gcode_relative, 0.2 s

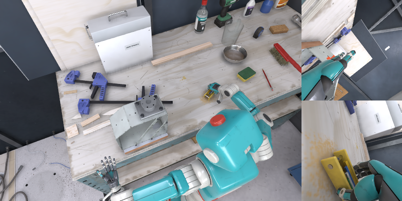R 433 -255 1083, 24 -17 -96, 88 45 14, 31, tips 10 10 82, 13 51 83, 2 51 83, -9 52 80, -18 46 72. L 199 435 1232, 43 21 88, -90 12 41, 32, tips 46 -58 57, 23 -96 62, 4 -103 65, -15 -98 62, -33 -81 54. Camera -54 274 2014, 52 -16 -84, -37 -93 -6

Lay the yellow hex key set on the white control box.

T1 G91 G1 X0.0 Y-0.5 Z4.6 A0.0 B0.0 C0.0 S15.9
T2 G91 G1 X0.0 Y0.0 Z0.0 A0.0 B0.0 C0.0 S32.2
